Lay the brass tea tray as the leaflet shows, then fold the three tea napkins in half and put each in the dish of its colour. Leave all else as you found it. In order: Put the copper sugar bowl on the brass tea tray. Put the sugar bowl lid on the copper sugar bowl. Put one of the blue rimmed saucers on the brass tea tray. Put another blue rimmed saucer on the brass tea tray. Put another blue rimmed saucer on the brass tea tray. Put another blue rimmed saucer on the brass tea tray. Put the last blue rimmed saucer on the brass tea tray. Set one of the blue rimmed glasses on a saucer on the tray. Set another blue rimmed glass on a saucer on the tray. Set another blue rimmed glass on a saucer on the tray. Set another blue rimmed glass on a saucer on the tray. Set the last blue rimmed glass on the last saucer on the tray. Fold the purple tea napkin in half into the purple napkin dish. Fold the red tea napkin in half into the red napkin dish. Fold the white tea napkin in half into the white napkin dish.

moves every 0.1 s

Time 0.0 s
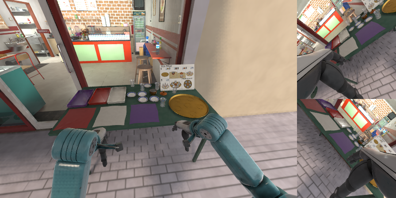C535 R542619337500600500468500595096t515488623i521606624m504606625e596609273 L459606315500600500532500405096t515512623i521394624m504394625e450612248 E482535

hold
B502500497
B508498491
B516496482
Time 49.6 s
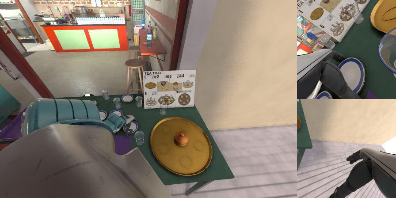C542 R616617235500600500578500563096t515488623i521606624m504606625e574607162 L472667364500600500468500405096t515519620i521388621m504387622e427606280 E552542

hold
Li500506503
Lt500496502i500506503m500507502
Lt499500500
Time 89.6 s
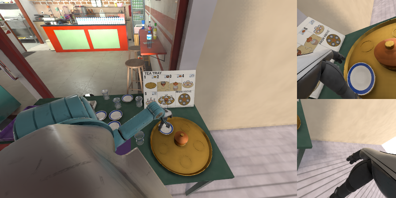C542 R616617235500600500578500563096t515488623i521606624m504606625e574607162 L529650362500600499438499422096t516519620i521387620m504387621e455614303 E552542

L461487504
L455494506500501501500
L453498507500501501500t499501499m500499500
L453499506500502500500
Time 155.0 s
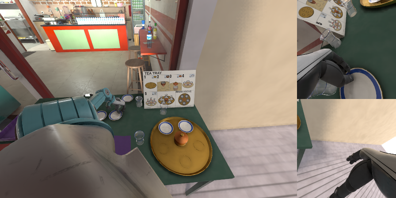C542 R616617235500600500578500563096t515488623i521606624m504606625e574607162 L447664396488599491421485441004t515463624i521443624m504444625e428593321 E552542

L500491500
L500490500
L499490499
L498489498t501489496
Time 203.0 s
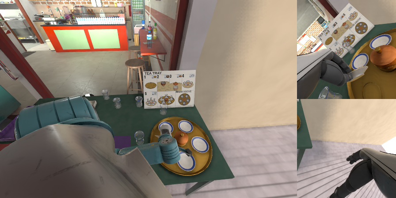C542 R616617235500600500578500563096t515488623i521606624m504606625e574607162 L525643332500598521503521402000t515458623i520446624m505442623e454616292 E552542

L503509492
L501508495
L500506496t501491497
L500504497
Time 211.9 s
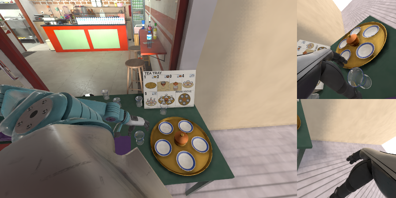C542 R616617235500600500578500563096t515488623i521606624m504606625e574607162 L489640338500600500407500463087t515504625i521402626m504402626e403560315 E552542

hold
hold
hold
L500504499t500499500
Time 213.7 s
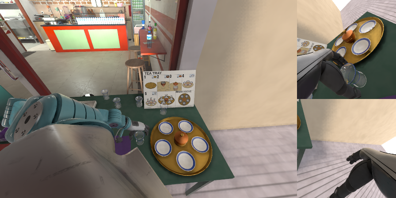C542 R616617235500600500578500563096t515488623i521606624m504606625e574607162 L489650338500600500407500463077t515499624i521407625m504407625e404570312 E552542

Li500505500m500505500
Lt500495500i500505500m500505500
Lt500495500i500505500m500505500
Lt500495500i500505500m500505500
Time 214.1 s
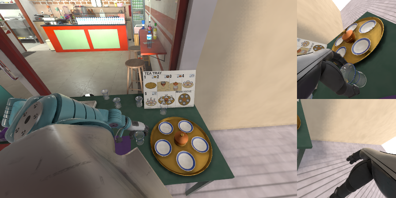C542 R616617235500600500578500563096t515488623i521606624m504606625e574607162 L489650337500600500407500463064t515493624i521414625m504414625e404570312 E552542

Lt500496500i500505500m500505500
Lt500496500i500505500m500505500
Lt500496500i500505500m500505500
Lt500496500i500505500m500505500
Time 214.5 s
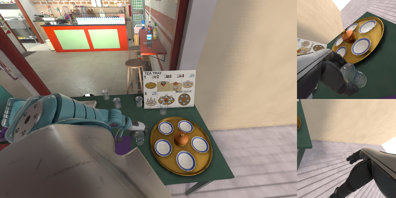C542 R616617235500600500578500563096t515488623i521606624m504606625e574607162 L489650337500600500407500463053t515488624i521420625m504419625e404570312 E552542

Lt500496500i500505500m500505500
Lt500496500i500505500m500505500
Lt500501500i500499500m500505500
Lt500499500i500501500m499500500
Lt500494500i500503500m500500499
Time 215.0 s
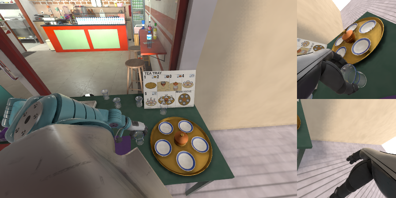C542 R616617235500600500578500563096t515488623i521606624m504606625e574607162 L489650338500600500407500463049t515487624i521422625m504425625e404570312 E552542

Lt500489499i500506499m500501499
Li500506499m501503499
Li500507499m500504500
Lt501491499
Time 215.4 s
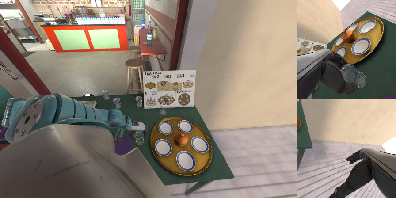C542 R616617235500600500578500563096t515488623i521606624m504606625e574607162 L489650337500600500407500463046t515485624i521423625m504424625e404570312 E552542

Li500507499
hold
hold
L501496499
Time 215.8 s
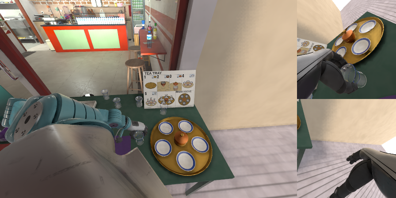C542 R616617235500600500578500563096t515488623i521606624m504606625e574607162 L489650337500600500407500463046t515485624i521424625m504424625e404570312 E552542

L502491499
L503486499
L505484499
L510484497
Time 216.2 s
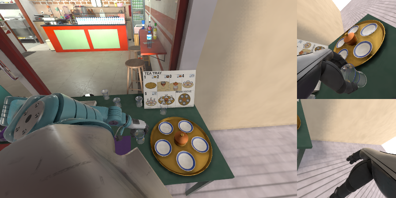C542 R616617235500600500578500563096t515488623i521606624m504606625e574607162 L491645337500600500407500463046t515485624i521424625m504424625e404568312 E552542

L517486495
L524489493
L529493491
L533496489500499499500
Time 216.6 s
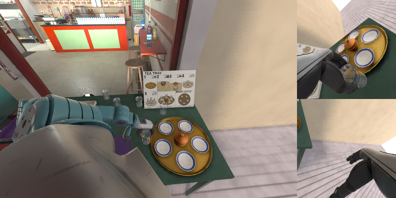C542 R616617235500600500578500563096t515488623i521606624m504606625e574607162 L501641334499600500407499463046t515485624i521424625m504424625e408574315 E552542

L536498489
L537498488
L538498488500499500500
L539498488
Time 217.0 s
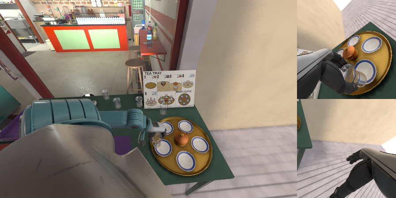C542 R616617235500600500578500563096t515488623i521606624m504606625e574607162 L517640329500600500408500461046t515485624i521424625m504424625e420588317 E552542

L539498487
L538498485
L537499483499499500500
L536499482
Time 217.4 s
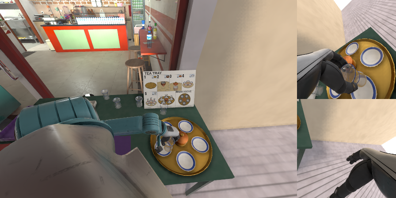C542 R616617235500600500578500563096t515488623i521606624m504606625e574607162 L532640323499600500408499460046t515485624i521424625m504424625e436602316 E552542

L536499482500499499500
L536499483500498499500
L537499485500498500500
L538499489
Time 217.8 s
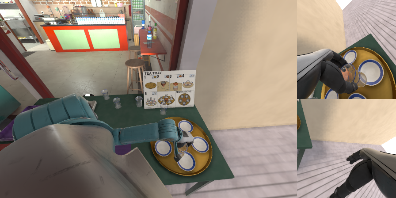C542 R616617235500600500578500563096t515488623i521606624m504606625e574607162 L548640317499600500409499458046t515485624i521424625m504424625e454610311 E552542

L540500495500499500500
L540500503500498499500
L539499509500498499500
L537499513500498500500
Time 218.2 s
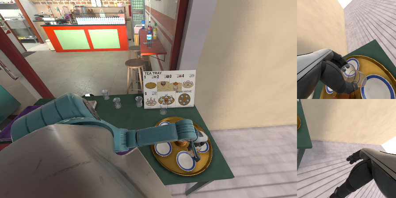C542 R616617235500600500578500563096t515488623i521606624m504606625e574607162 L564640319500600500410499456046t515485624i521424625m504424625e471612310 E552542

L534500515
L530500517500499499500
L525501519
L520501519t500491499i499507499m501504499
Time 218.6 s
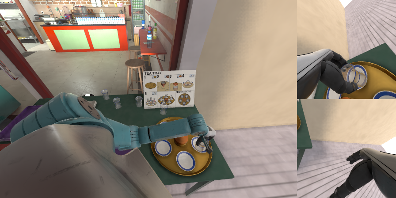C542 R616617235500600500578500563096t515488623i521606624m504606625e574607162 L576640326500600499411499455046t515485624i521424625m504424625e483610312 E552542

L516502518
L512504515
L509506512
L507507508
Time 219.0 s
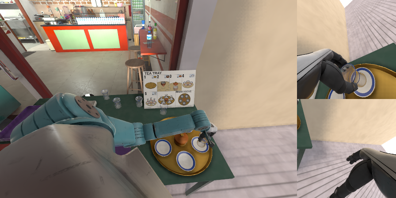C542 R616617235500600500578500563096t515488623i521606624m504606625e574607162 L581642332500600499411500455046t515485624i521424625m504424625e488607314 E552542

L504507505
L502504503
hold
L500500500
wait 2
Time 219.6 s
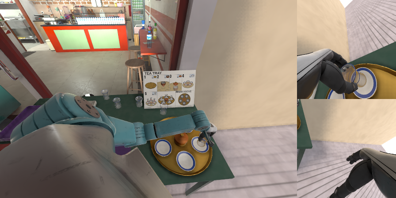C542 R616617235500600500578500563096t515488623i521606624m504606625e574607162 L582644333500600500411500455046t515485624i521424625m504424625e488607314 E552542

L500503500
L500506500
L500508499
L500507499
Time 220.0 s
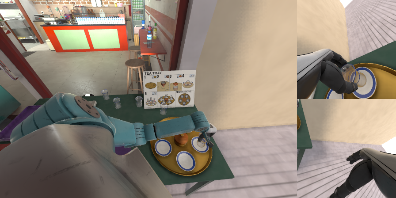C542 R616617235500600500578500563096t515488623i521606624m504606625e574607162 L582646333500600500411500455046t515485624i521424625m504424625e488607314 E552542

L500507500
L500506500
L500504500
hold
